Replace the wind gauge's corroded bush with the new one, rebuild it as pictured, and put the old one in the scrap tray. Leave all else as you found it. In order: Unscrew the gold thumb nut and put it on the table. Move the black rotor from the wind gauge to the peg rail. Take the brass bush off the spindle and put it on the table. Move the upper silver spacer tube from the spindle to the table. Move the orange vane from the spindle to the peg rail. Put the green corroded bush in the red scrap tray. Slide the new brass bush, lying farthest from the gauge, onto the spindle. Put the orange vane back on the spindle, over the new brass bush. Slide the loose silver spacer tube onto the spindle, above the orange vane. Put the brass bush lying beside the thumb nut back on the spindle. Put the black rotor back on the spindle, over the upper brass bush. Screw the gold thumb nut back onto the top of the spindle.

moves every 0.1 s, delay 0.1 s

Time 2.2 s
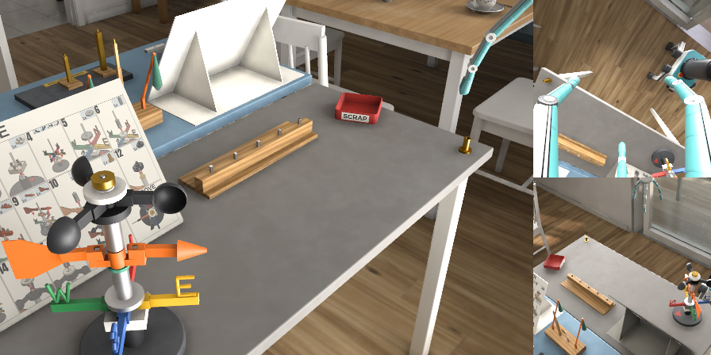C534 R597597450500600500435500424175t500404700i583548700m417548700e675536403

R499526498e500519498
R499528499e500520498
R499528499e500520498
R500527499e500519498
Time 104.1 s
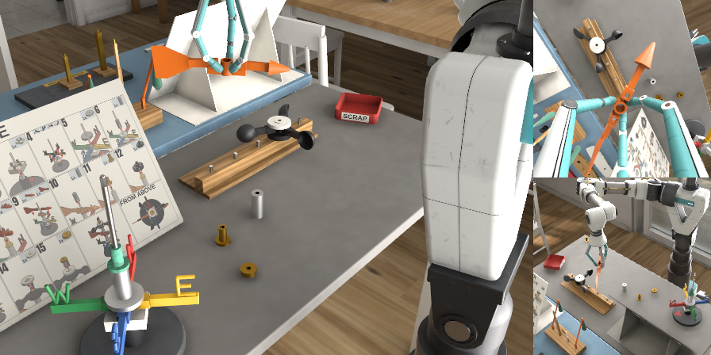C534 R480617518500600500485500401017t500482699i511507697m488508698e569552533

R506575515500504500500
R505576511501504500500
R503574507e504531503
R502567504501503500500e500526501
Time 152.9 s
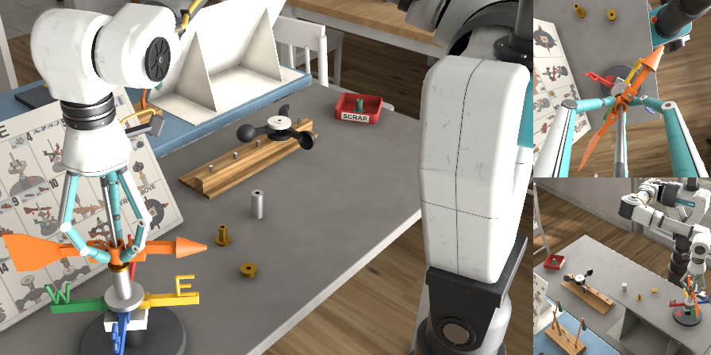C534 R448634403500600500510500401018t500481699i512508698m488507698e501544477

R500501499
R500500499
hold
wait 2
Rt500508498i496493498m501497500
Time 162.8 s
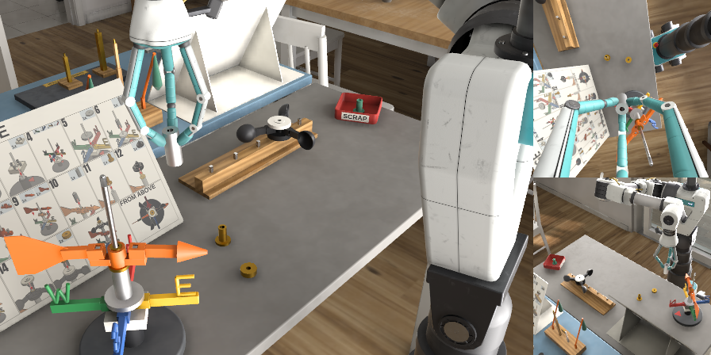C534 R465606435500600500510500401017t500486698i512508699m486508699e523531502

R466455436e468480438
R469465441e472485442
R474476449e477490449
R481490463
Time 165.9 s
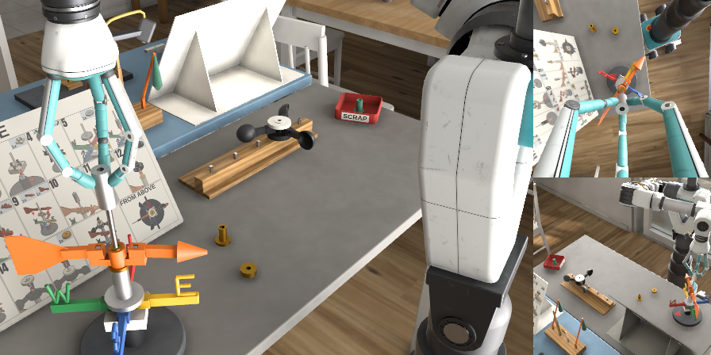C534 R448603404500600500510500401017t500486698i512508699m486509699e506530476

R501536498
R501525498t499509498i484494495m519489492
R501516498
hold
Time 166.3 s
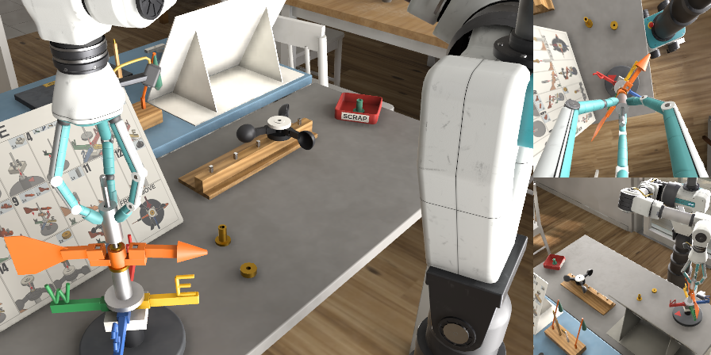C534 R448617404500600500510500401017t500486698i512508699m487509699e504536477

R500504499
hold
hold
hold
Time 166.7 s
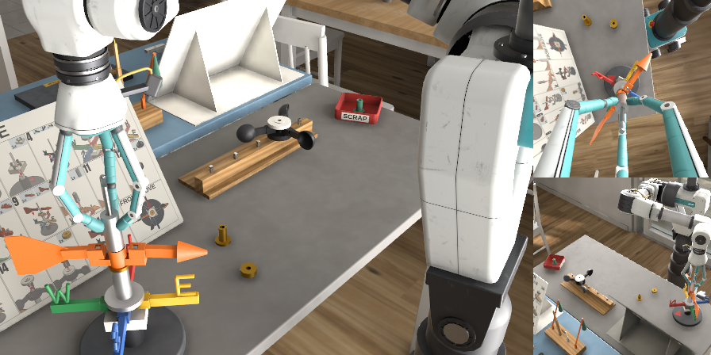C534 R448620404500600500510500401017t500485699i512508699m486508699e503538477

hold
Rt500505498i492497497m510495496
Rt500499500i500500501m500500501
Ri501500500m499500500
Rt500498500i501501500m499501500
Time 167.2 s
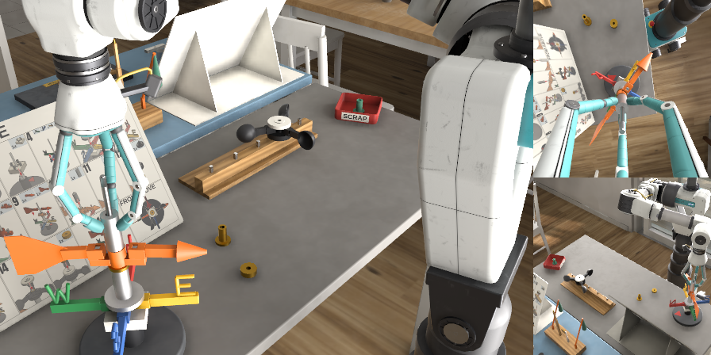C534 R448620404500600500510500401020t500484699i514509700m485509700e503538477

Rt500498500i501501499m499501499
Rt500497500i502502500m498501500
Rt500492500i508504500m493504500
Rt500492500m494503500
hold
Ri502501500
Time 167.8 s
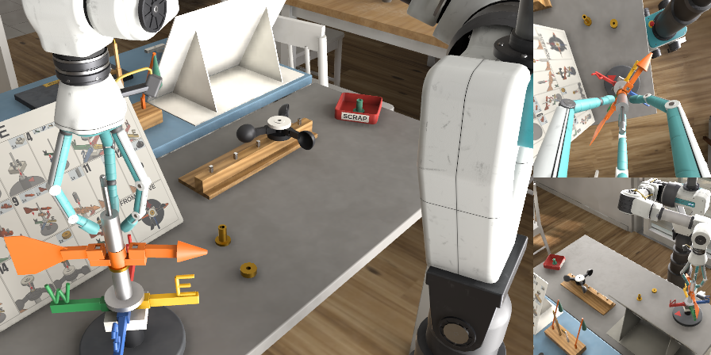C534 R448620404500600500510500401036t500475699i520512699m479513699e503538477

Rm499500500
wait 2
R501486498
R501470498
R500447499e509476496
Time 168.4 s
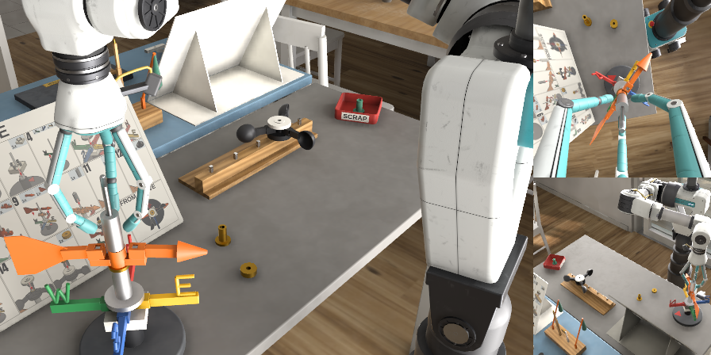C534 R448619404500600500510500401039t500474699i522513700m477513699e503537477

R501431499e512469494
R504428505e515467497
R508435512i499499500m501500500
R516456528i500499500
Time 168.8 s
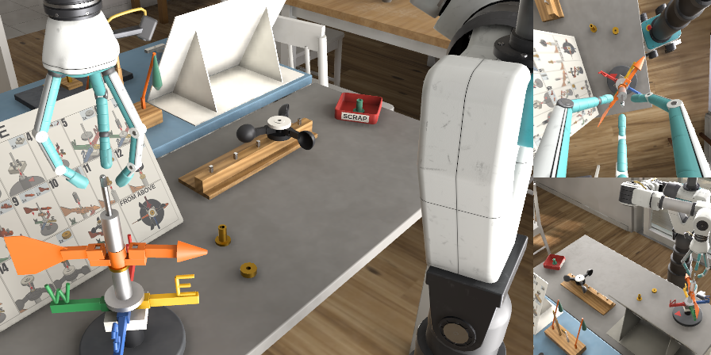C534 R449600405500600500510500401039t500474699i522513700m477513699e506529476

R523479544m500500501
R530505559t500501500e533504556
R534525567e537513563
R535541569m501499499e539521564
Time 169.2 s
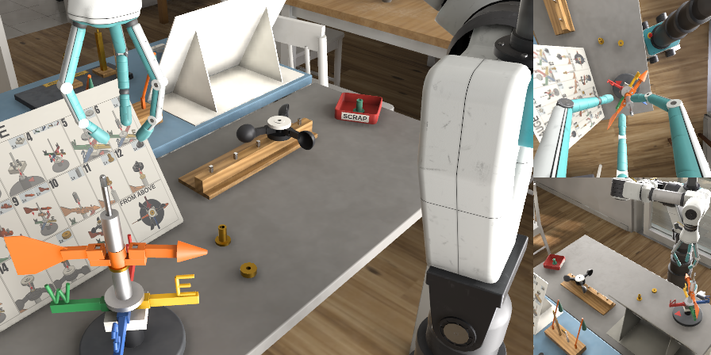C534 R455593418500600500510500401039t500474699i522512699m477513700e514525485

R535551566i499500500m502499499
R533558563t500504499i494497498m507496498
R531563559t500501500i499500500m501500500
R529567555m499501500e537540547
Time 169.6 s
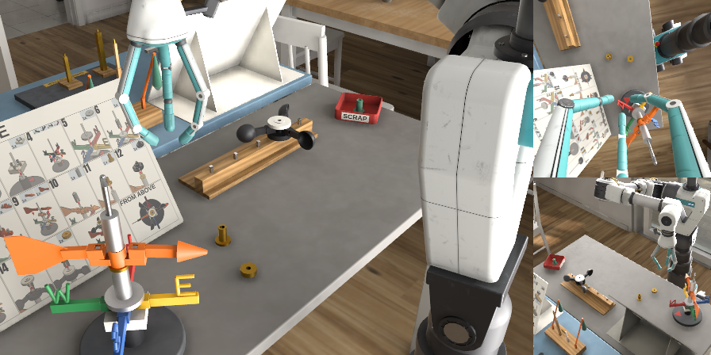C534 R465609439500600499510499401031t500477699i519511698m482511699e526533505

R528571551m497502501
R525575547
R523578542e531543531
R520581536
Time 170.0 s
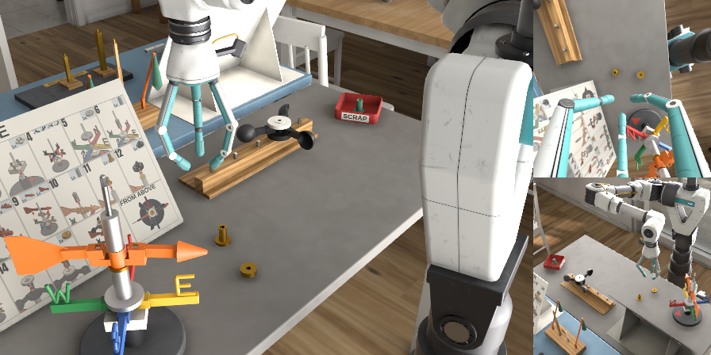C534 R473631456500600499510499401035t500476699i521512699m479513699e536545519

R517581529
R513573520
R508562513
R504545507
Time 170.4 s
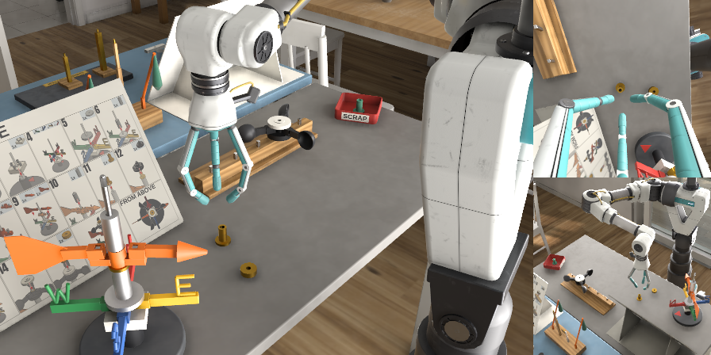C534 R477655465501600499510499401036t500476699i521512699m479513700e542559525

R502532502e502517503
R501520500
R501512499
hold
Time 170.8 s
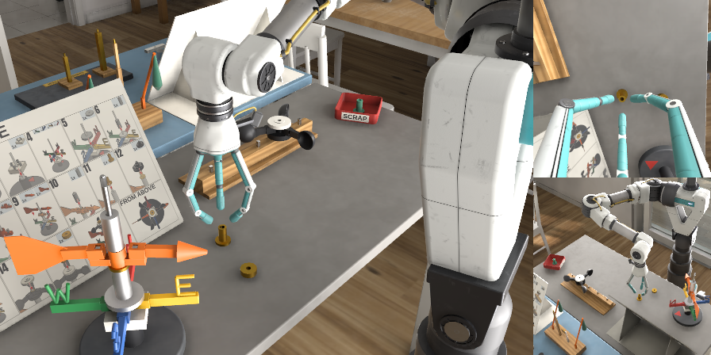C534 R478665466500600500510500401036t500476699i521512699m479513700e542566526

hold
hold
hold
R500511499
R501521499
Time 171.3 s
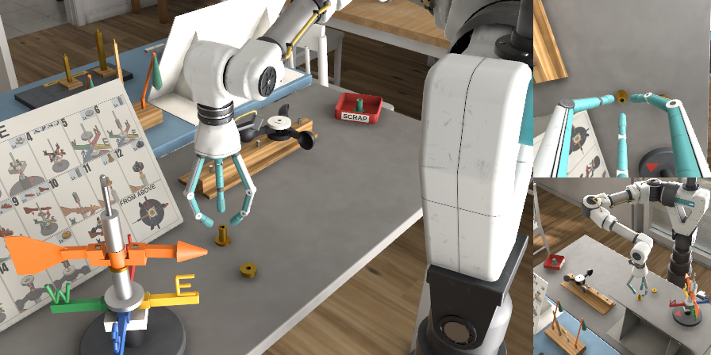C534 R478666466500600500510500400036t500476699i521512699m479513700e542567526

R501526499
R501522499
R501514499
R500507499
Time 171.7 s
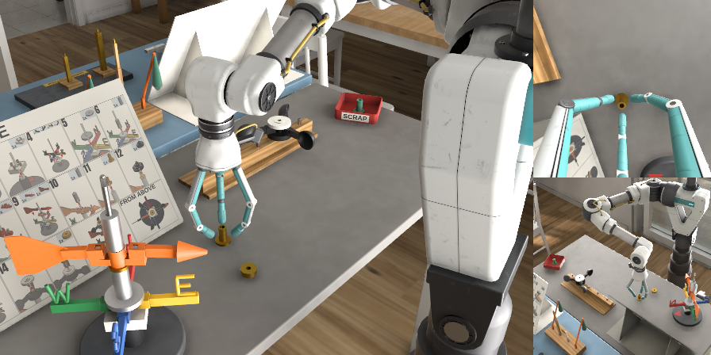C534 R478674466500600500510500400036t500476699i521512699m479513700e542571526

hold
Rt500502500i498499500m502498500
Rt500508500i493496500m507495500
Rt500511500i490494500m510494500
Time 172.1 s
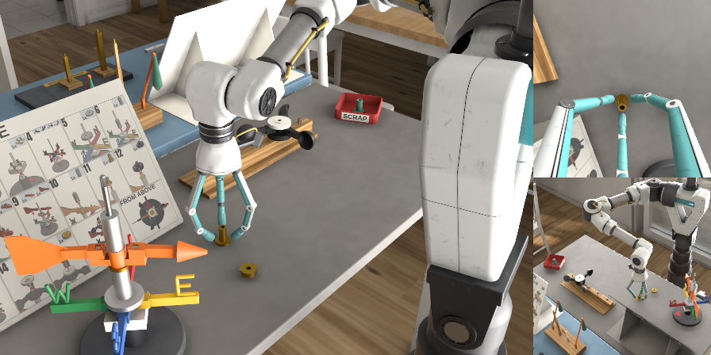C534 R478675467500600500510500400033t500477699i520511699m480512700e541572526

Rt500507500i495497500m505497500
Rt500504499i494497498m506497498
Rt500501500i498499500m502499500
Rt500502499i497498499m503499499
Rt500507498i492495497m509495497
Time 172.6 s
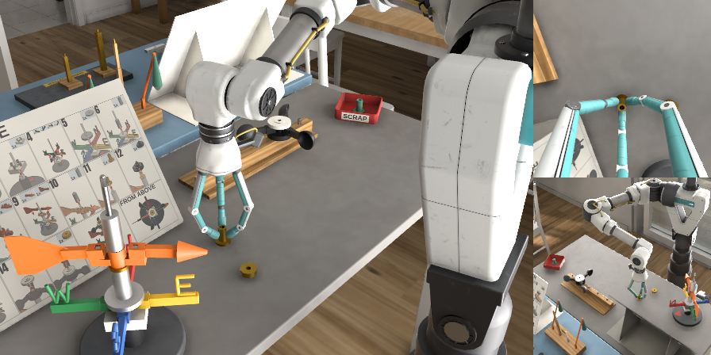C534 R478675467500600500510500400014t500486699i512507699m488507699e541572526

Rt500512496i485491494m515491494
Rt500513495i484491493m516490493
Rt500512496
hold
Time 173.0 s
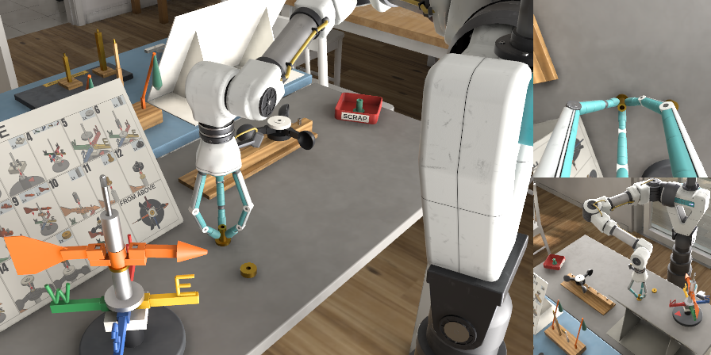C534 R478675467500600500510500400010t500488698i510506699m490506699e541572526

Ri485490494
R500497499
R500486499
R500475499
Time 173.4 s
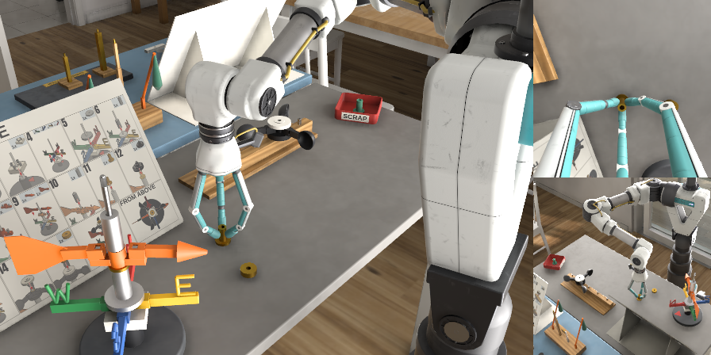C534 R478675467500600500510500400010t500488698i510506699m490506699e541572526

R500469498
R501471498e505482502
R501480499
hold
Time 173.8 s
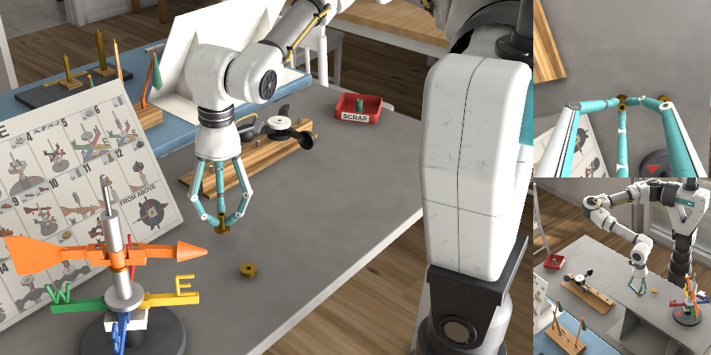C534 R478667466500600500510500400010t500488698i510506699m490506699e542568526

R500495499
hold
hold
hold
R500485497
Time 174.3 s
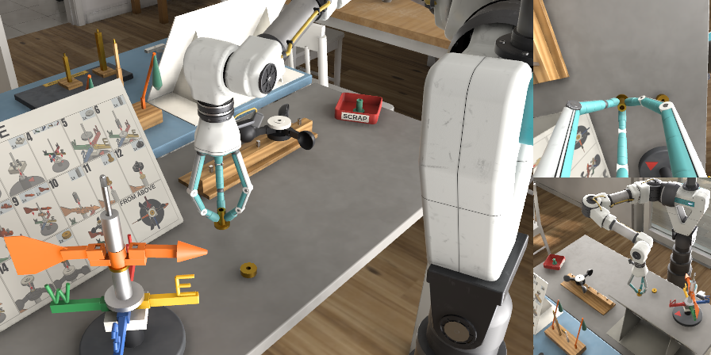C534 R478665467500600500510500401010t500488698i510506699m490506699e543566526

R498470494
R493448485
R488433476e489462490
R483424465
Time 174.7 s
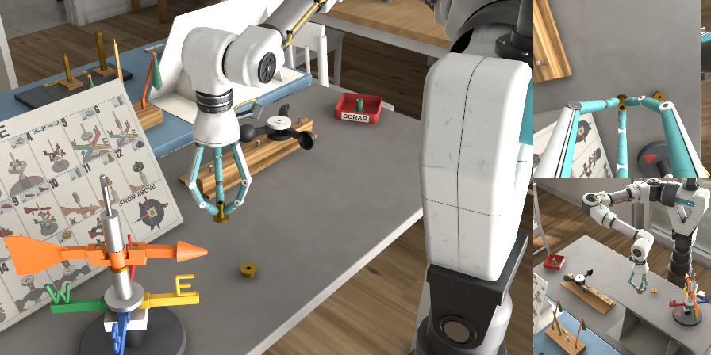C534 R478658465500600500510500400010t500488698i510506699m490506699e543562526

R480421456i486490493m514490493
R477422449
R476425445e466458465
R474428442e464459459
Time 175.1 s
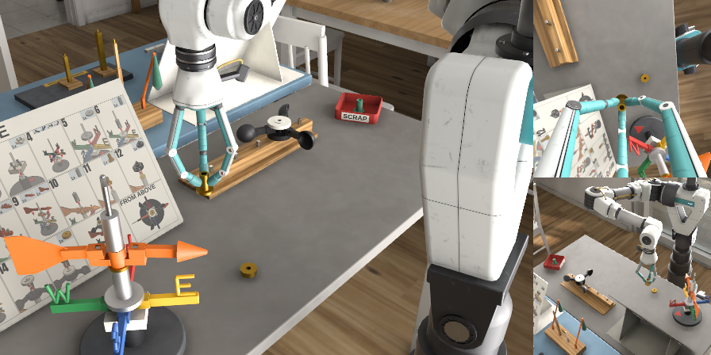C534 R473638456500600500510500400010t500488698i510506698m490506698e535549519

R472430439e464461455
R471433436e463465450
R470435434e464466445
R469439432e465468440
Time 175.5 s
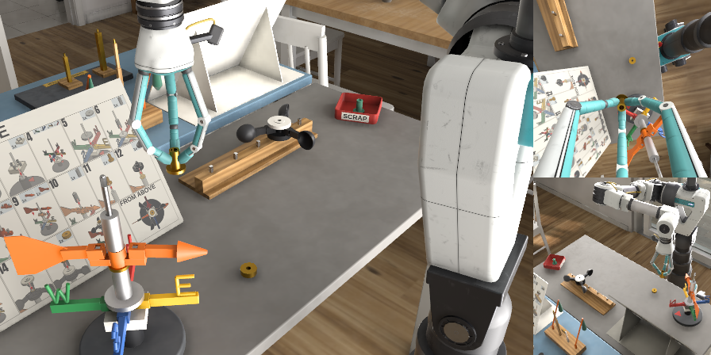C534 R464614437500600500510500400010t500488698i510506698m490505698e523537505

R468443431
R469454434
R473466441
R479483455i487490494m513490494
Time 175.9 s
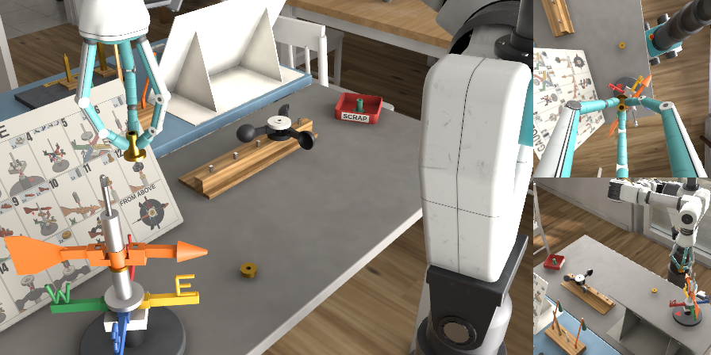C534 R455598419500600500510500400010t500488699i510505698m490505698e513528486

R487496469
R493505482
R497508491
hold
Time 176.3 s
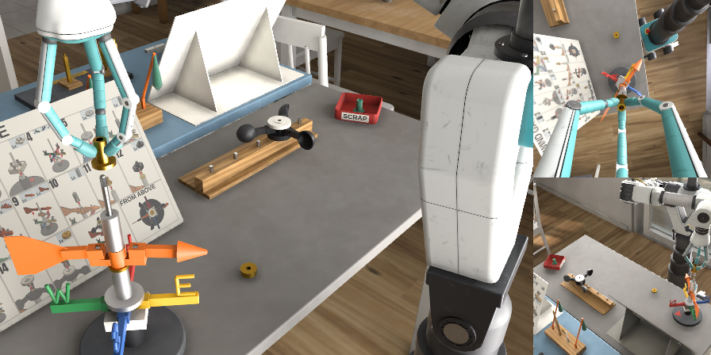C534 R449593404501600500510500401010t500487699i510505698m490505698e507527475

hold
hold
hold
hold
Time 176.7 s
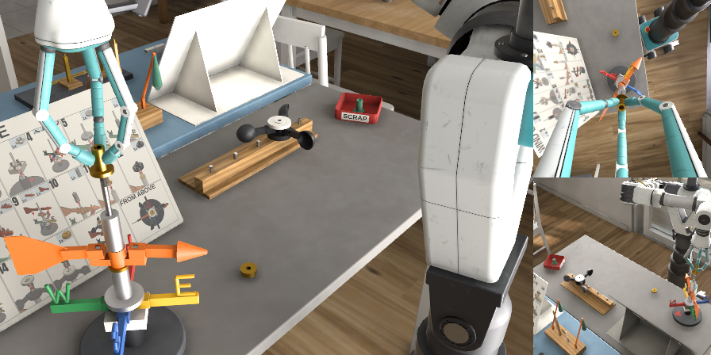C534 R448595404500600500510500401010t500487699i510505698m490505698e507528474

R501501499
R501502499e500500500
R501504499e500500500
R501504499
R501504499
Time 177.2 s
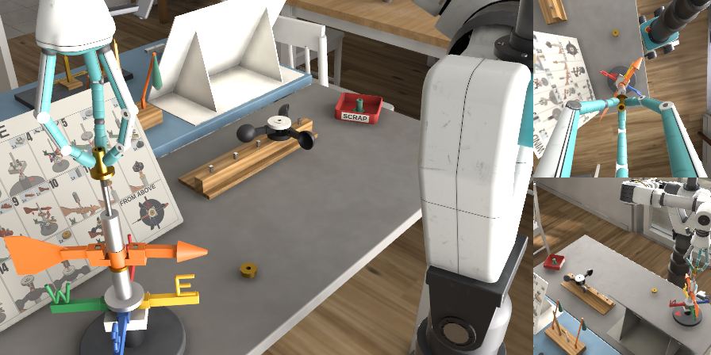C534 R448596404500600500510500401010t500487699i510505698m490505698e507528475

R500504498m513489494
R500503498
hold
hold
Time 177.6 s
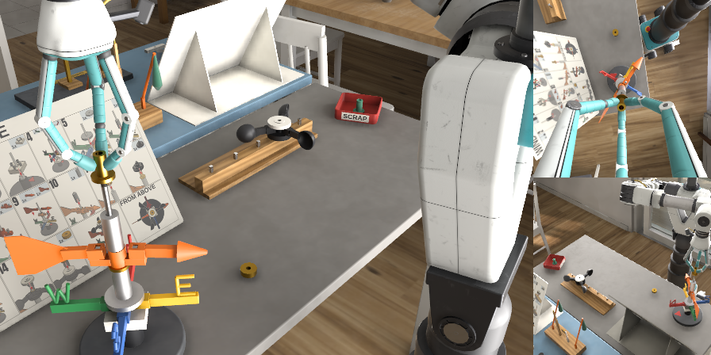C534 R448597404500600500510500401010t500487699i510505698m490505698e507528475

hold
R501511499
R501523499
R500533499
R500535499e494516504
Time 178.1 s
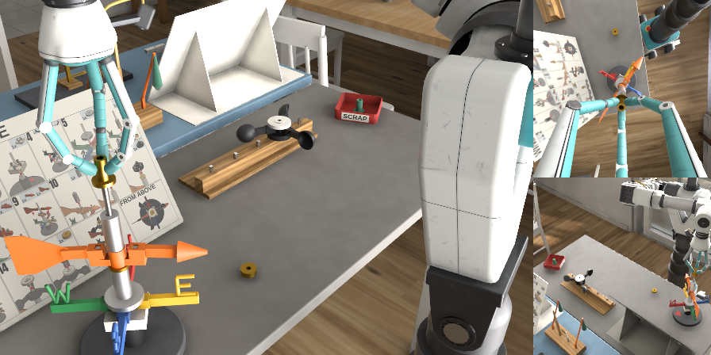C534 R448600404500600500510500401010t500487699i510505698m490505698e506529475

R501529499e495513503
R501521499e497508502
R501512499
hold
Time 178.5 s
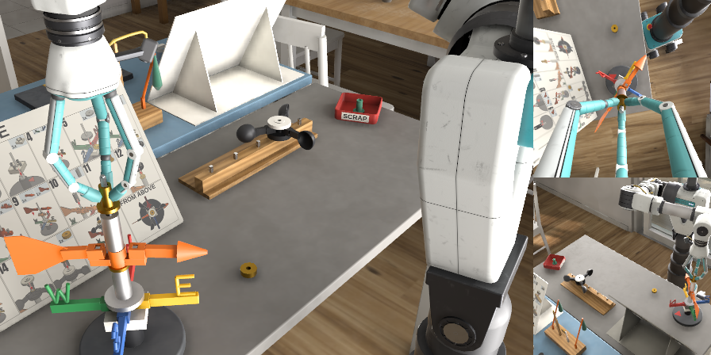C534 R448609404500600500510500401010t500487699i510505698m490505698e505533476

hold
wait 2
Rt500509497i490492496m510492496
Rt500503499i497497499m503497499
Rt500499500i501500500m499500500
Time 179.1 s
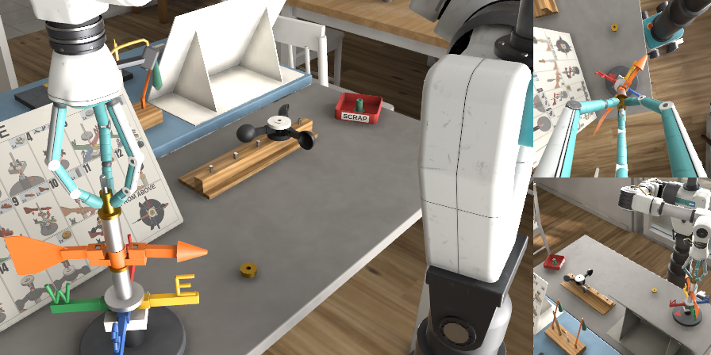C534 R448611404500600500510500401011t500487699i510505698m489505699e504534476

Rt500499500i501501500m499500500
Rt500498500i501501500m499501500
Rt500498500i502501500m499501500
Rt500494500i505503500m495503500
